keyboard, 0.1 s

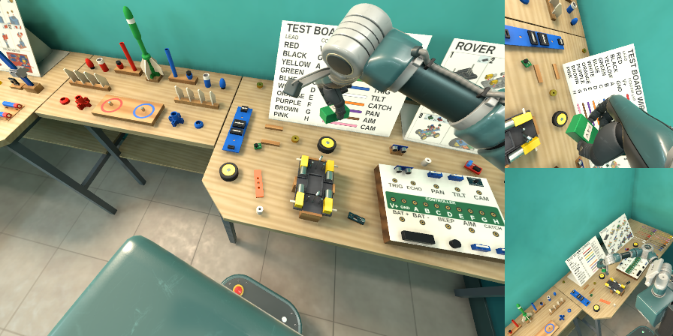R 198 376 397, 44 89 -9, -21 20 96, 18, tips 15 24 124, 15 69 125, 6 45 62, -10 43 56, -22 41 51. Base. Head 28 58. Camera 1354, 0 85 53, 100 0 0

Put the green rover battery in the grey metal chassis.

> x15 B -6 5 -1.7
